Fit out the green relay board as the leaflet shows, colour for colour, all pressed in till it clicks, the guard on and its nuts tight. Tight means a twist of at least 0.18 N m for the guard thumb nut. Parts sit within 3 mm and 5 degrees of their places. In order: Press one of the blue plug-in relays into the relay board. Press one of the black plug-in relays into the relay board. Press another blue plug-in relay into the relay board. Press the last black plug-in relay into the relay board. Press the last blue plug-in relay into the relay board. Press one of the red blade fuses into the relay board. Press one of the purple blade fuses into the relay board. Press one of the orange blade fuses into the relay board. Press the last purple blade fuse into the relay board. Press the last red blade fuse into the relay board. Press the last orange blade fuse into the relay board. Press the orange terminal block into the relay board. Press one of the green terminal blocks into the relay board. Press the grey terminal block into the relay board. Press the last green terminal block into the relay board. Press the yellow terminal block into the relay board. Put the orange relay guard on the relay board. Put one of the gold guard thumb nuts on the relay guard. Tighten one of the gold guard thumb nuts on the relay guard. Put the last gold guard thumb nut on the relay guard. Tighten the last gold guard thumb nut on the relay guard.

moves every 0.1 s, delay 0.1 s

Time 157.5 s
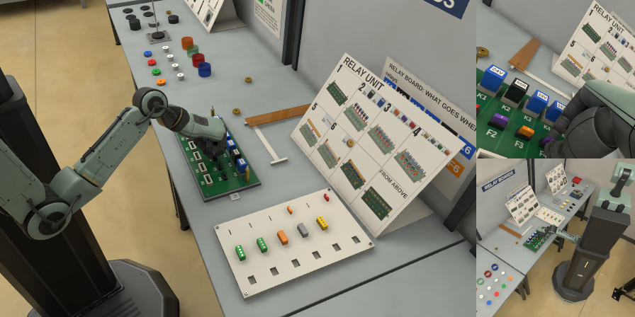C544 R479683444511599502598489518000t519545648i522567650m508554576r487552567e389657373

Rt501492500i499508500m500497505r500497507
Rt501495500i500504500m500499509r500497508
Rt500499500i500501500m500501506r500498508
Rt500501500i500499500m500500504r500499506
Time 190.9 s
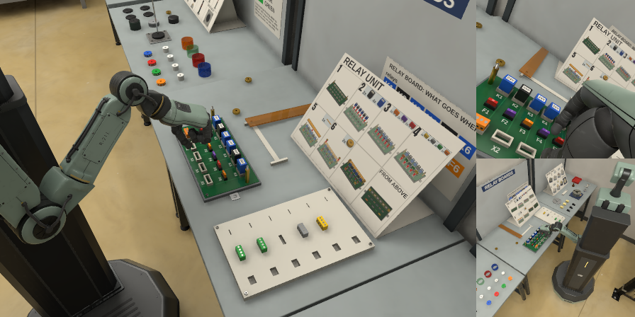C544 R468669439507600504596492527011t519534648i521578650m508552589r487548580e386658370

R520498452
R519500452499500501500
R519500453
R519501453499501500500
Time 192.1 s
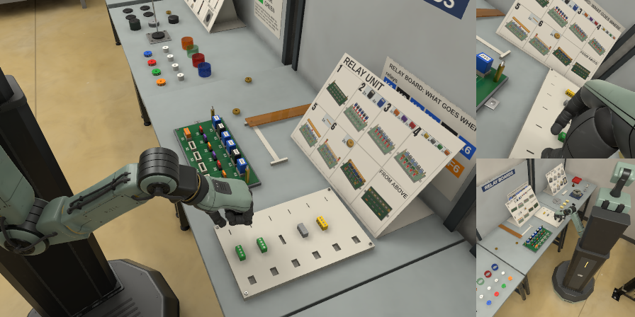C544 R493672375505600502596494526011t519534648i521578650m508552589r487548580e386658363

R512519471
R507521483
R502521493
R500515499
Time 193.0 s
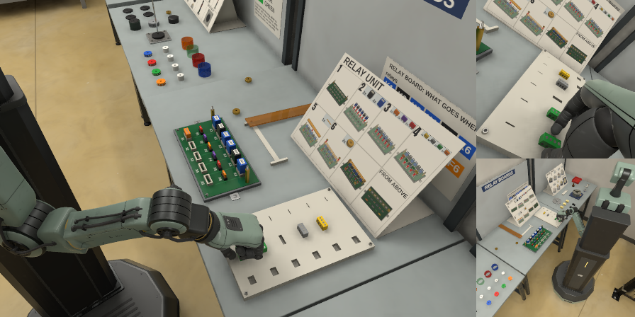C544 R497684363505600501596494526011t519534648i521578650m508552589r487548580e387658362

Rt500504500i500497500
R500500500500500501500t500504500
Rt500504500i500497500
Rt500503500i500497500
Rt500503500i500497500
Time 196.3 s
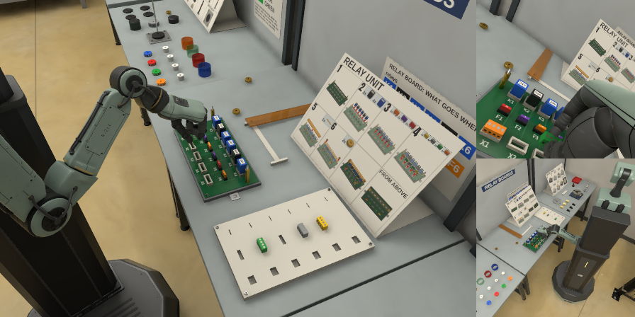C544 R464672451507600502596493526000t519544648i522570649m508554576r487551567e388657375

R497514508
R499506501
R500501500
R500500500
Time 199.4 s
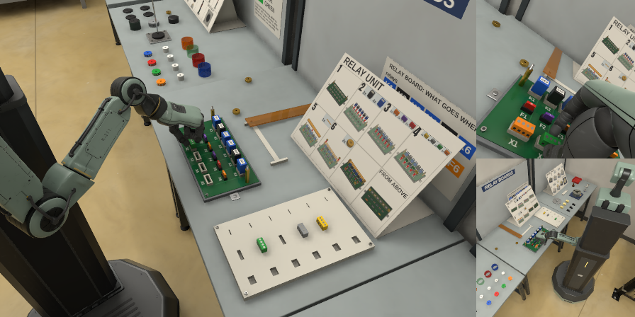C544 R461682457508600504596492527006t519539648i521575649m508554576r487551568e387657373

Rt500497501m500499505r500497508
R499494500i500499501m500499508r500500506
R499484500i500499500m500500506r500501504
R504477496m500500506r500501503
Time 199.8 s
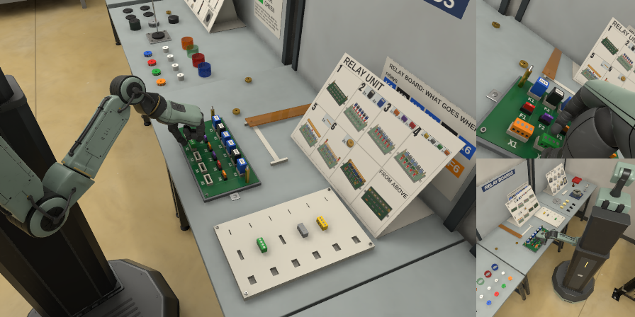C544 R461681456507600504596492527012t519534649i521579650m508552583r487548577e387657374

R512475488
R522478478m500500502
R531483469
R536488463499501501500
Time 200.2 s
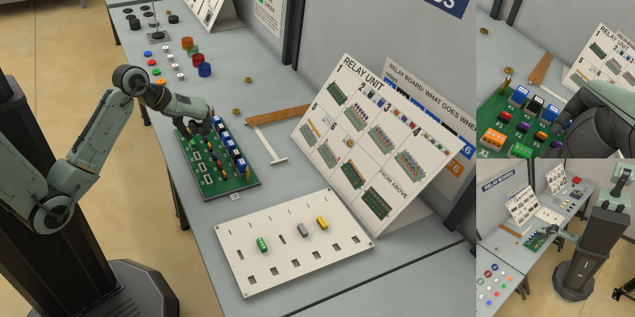C544 R468670449507600504596492527011t519535649i521578650m508552589r487549579e389657376

R537491462
R538494462
R538496461
R538497461499500500500
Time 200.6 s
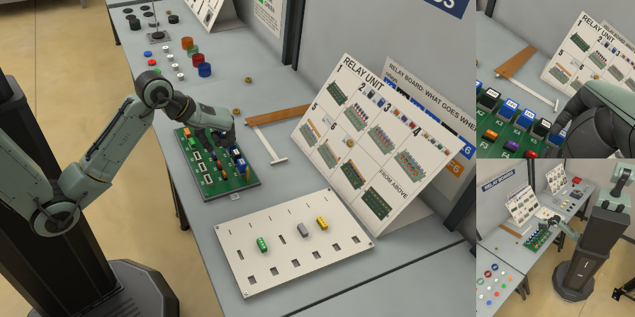C544 R485666432506600503596493526011t519535649i521578650m508552589r487549579e394657374

R538499461
R538500461
R538501461
R538502461
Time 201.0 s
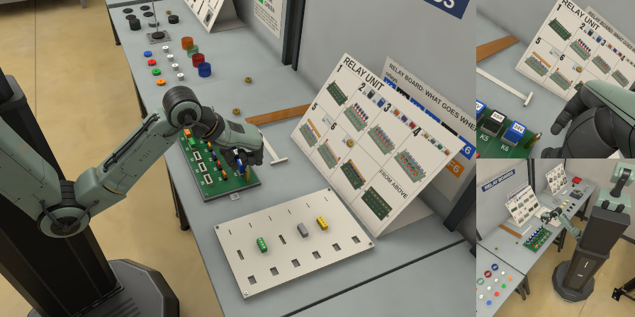C544 R501666414505600503596494527011t519535649i521578650m508552589r487549579e402655373

R538503461499501500500
R538504461
R537506462
R537509462
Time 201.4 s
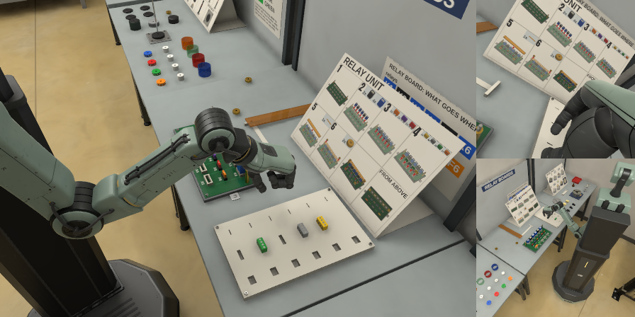C544 R518667397505600502596495526011t519535649i521578650m508552589r487549579e412653370

R537511462
R532516467499500500500
R524522476
R514523486
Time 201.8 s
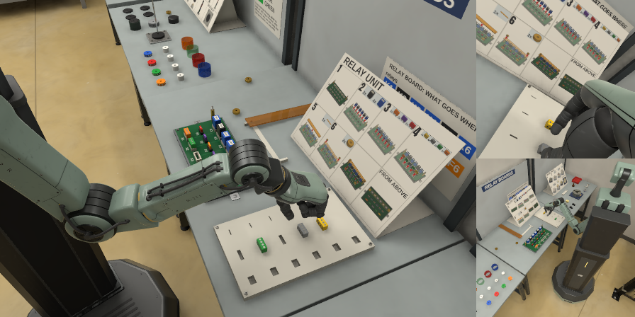C544 R533674381504600502596496527011t519535649i521578650m508552589r487549579e422649365

R505520495
R500517500
R499514501
R500509501
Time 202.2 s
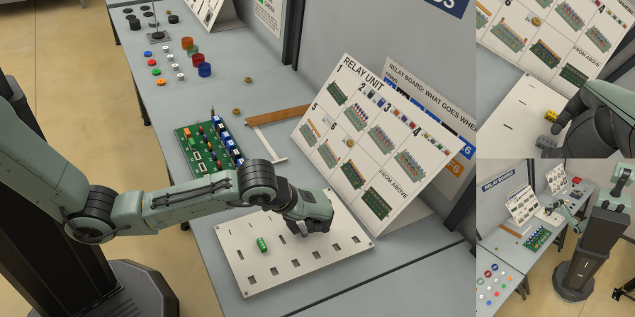C544 R536682378504600502596496526011t519535649i521578650m508552589r487549579e423649364

R500504500
hold
hold
Rt500502500i500498500
Rt500506500i500495500
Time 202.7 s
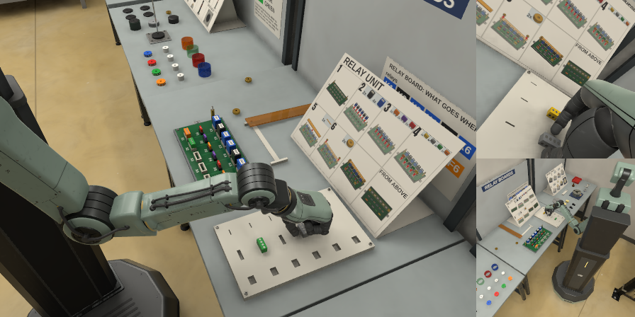C544 R536684378504600501596495526011t519535649i521578650m508552589r487549579e422649364

hold
Rt500505500i501495500
Rt500505500i501495500
Rt500505500i501495500
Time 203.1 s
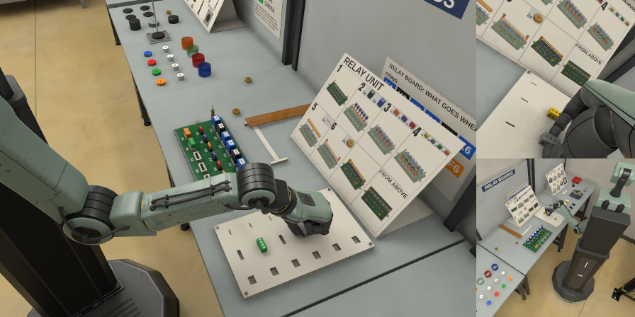C544 R536684378505600501596495526003t520541649i521573650m508552589r487549579e422649364

Rt500501500i500499500
Rt501512496i501489496m500500499r500500499
Rt502523491i503478491m500500496r500500496
Rt503530487i505471487
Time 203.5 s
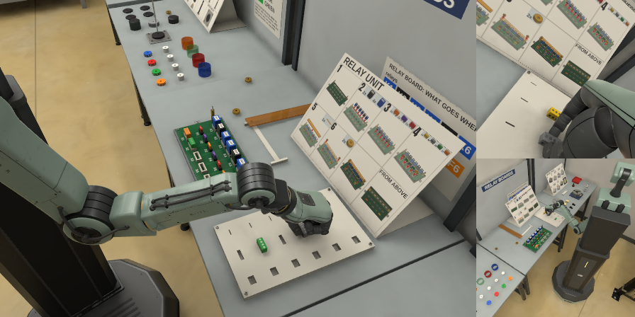C544 R536684378505600501596495526000t520542649i521570650m508552589r487549579e422649364

R500498500m500500496r500500496
R500490500t504529488i506471487m500500496r500500497
R499480502m500500496r500500497
R493475507m500500496r500500497
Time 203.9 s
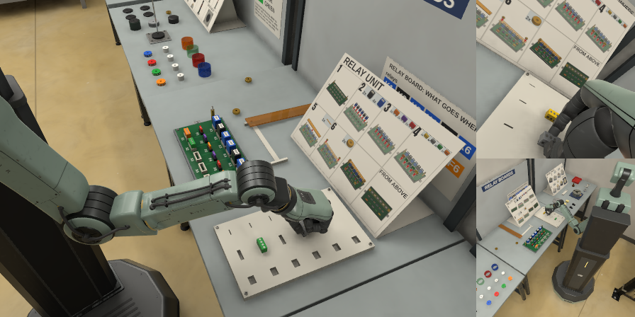C544 R536681378505600501596495526000t519544648i521570650m508552583r487549574e422649364

R485475514m500500496r500501497
R474480524500500500500
R467484531m500500497r500501497
R463489534500500500500
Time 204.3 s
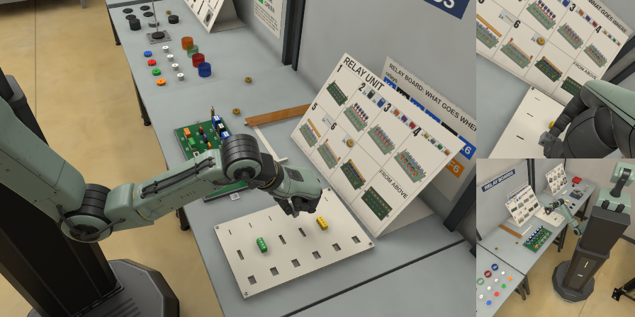C544 R527671387505600501596494526000t519544648i521570650m508553579r487550571e419650366

R462493534m500501498r500501498
R462496535
R462497536501500501500m500501499r500502499
R462498536
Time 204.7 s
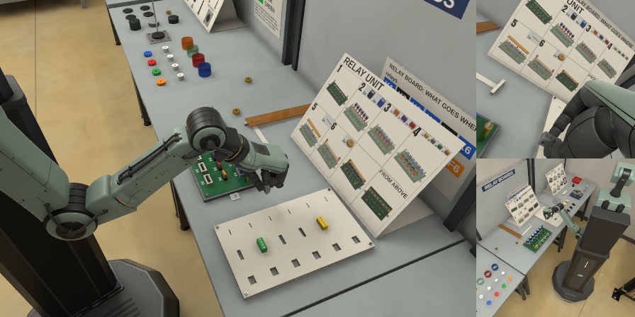C544 R511667402506600501596494526000t519544648i521570650m508553577r487551568e408654370

R462499535
R462500535
R462501535501499500500
R462503535
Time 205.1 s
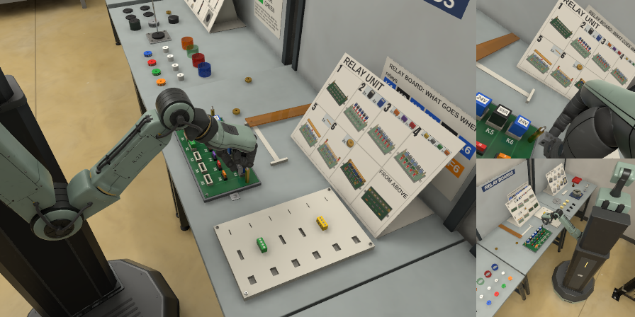C544 R494667418507600502596493526000t519544648i521570650m508554576r487552568e398656372

R462504535
R463506535
R464508535
R465512532501500500500
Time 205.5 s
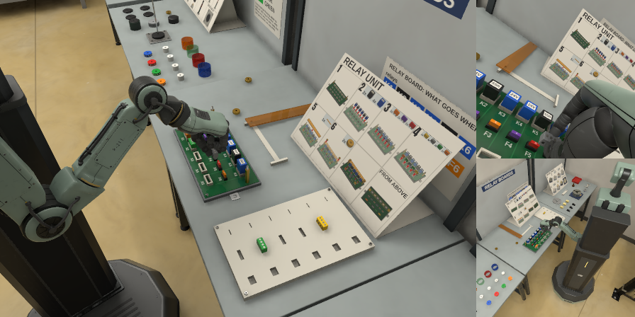C544 R478669434507600502596493526000t519544648i521570650m508554576r487552568e390657371

R469516528
R480518519
R491517509
R497511503
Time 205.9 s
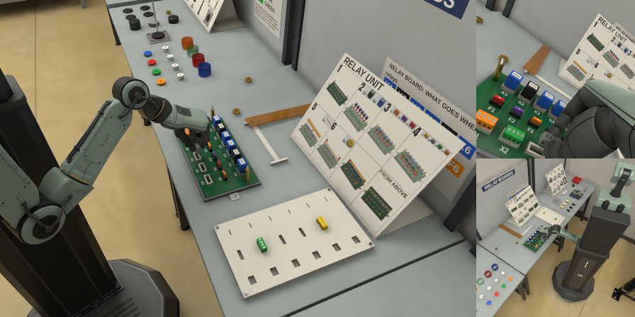C544 R466676445508600502596492526000t519544648i521570650m508554576r487552568e386658370

hold
hold
hold
R500501499500499500500
R500503499
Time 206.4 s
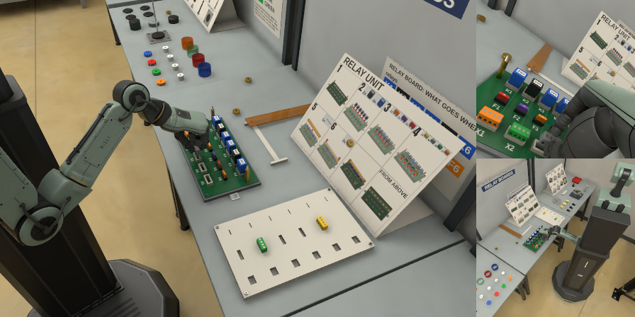C544 R466678445507600503596492526000t519544648i521570650m508554576r487552568e385658369

R500505499
R499507500
R499507500
R500507500
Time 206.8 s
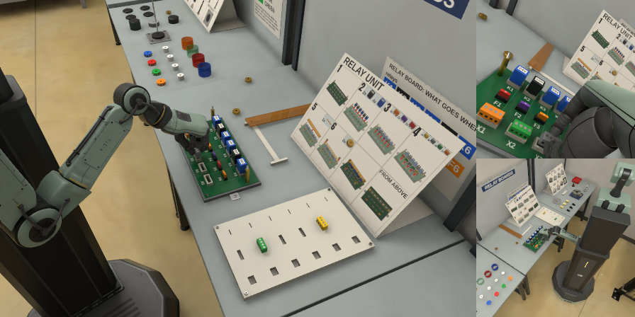C544 R466680445507600503596492527000t519544648i521570650m508554576r487552568e384658368

R500508500
R500508500
R499509500
R500511500
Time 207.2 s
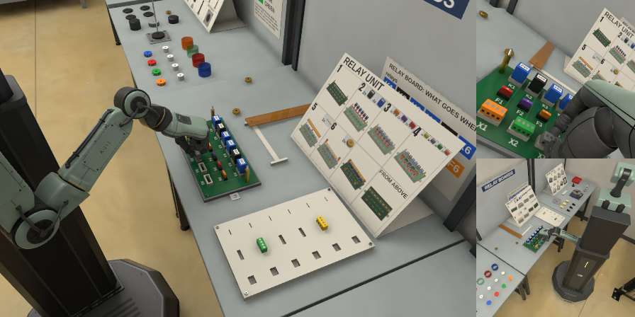C544 R466682445508600503596492527000t519544648i521570650m508554576r487552568e384658368

R500508500
R500502500
R500500500
R500498500
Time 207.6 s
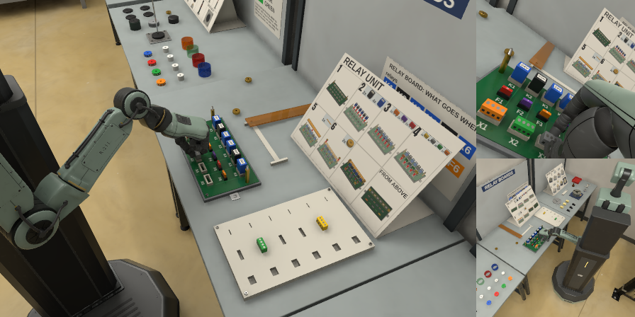C544 R466682445508600503596492527000t519544648i521570650m508554576r487552568e384658367

hold
hold
Rt503522491i504478491
Rt501508498i501492498
Rt500499500i500501500
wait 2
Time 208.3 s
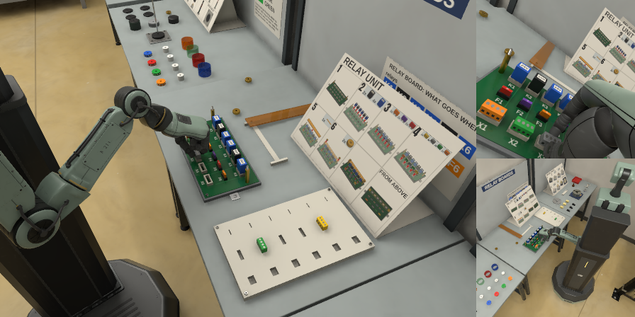C544 R466682445507600503596492527002t519542649i521572650m508554576r487552568e384658368

Rt500500499i500500499
Rt500498500i499502500
Rt501492500i499507500m500499503r500498503
Ri499507500m500497505r500497507
Rt501495500i500504500m500499509r500497508
R500499500t500499500i500500499m499501506r500498507
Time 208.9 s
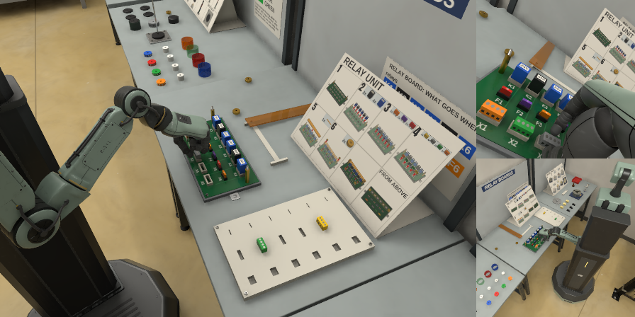C544 R466682445507600503596492527010t519536649i520578650m509552579r487550571e384658368

R500493500i500499500m500500504r500499505
R500487499i500499500m500500503
R504484492m500500503r500500502
R510485483
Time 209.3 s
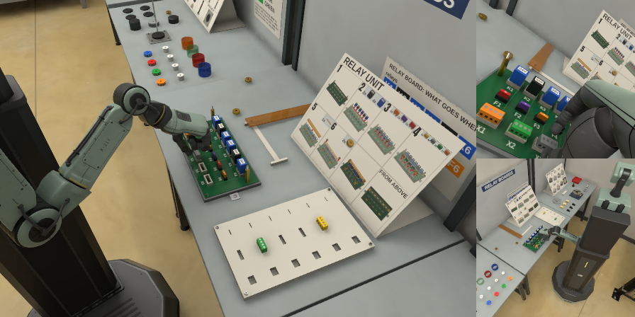C544 R466679445507600503596492527012t519534649i521579650m508552586r487548578e384658369

R518487471m499500503
R523491462499500501500m500500502
R525494457
R526496456
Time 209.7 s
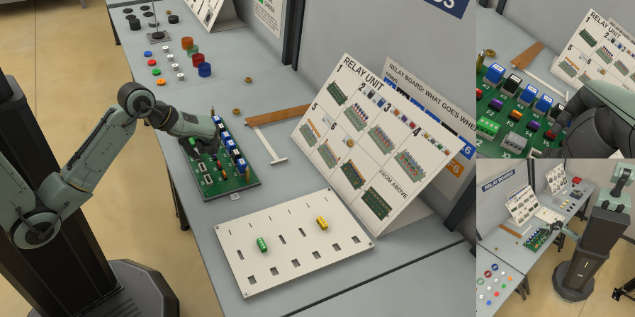C544 R472673435507600503596493527012t519534649i521578650m508552589r487548579e385658367

R526497457
R526498457499501500500
R526499456
R526501456
